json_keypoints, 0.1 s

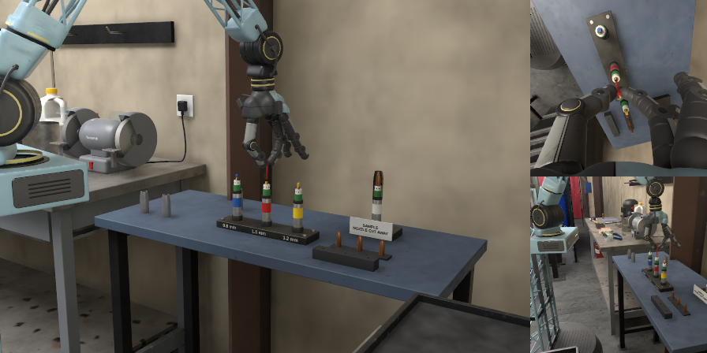R 652 -143 199, 8 0 -100, 99 -11 8, 2, tips 0 -14 176, 30 95 176, 0 12 178, -30 102 174. Camera -339 -1160 449, 68 70 -20, 72 -69 0
{"arm": {"points": [642.1, -142.7, 319.0, 640.6, -141.6, 198.5, 662.5, -143.9, 200.2], "thumb": [0.0, -13.6, 175.6], "index": [30.3, 94.8, 176.0], "middle": [0.0, 11.8, 177.8], "ring": [-30.3, 101.9, 174.0]}}

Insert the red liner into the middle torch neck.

{"arm": {"points": [642.1, -142.6, 315.8, 641.7, -141.7, 195.4, 661.6, -143.8, 197.0], "thumb": [0.0, -6.3, 172.8], "index": [30.3, 94.7, 176.0], "middle": [0.0, 0.6, 173.5], "ring": [-30.3, 108.7, 169.7]}}
